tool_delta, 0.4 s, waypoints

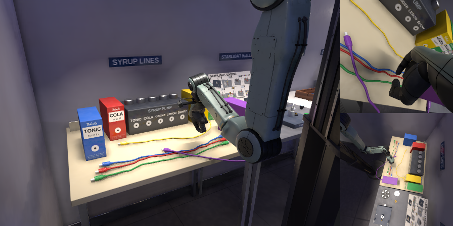R 148 416 906, 31 93 -19, -16 25 95, 5, tips 22 39 129, 24 74 131, 8 53 90, -14 48 80. Base. Camera 1364, 0 33 94, 100 1 0

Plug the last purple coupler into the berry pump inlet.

R564502493481535535501t500500500i500500500m500500500r500500500
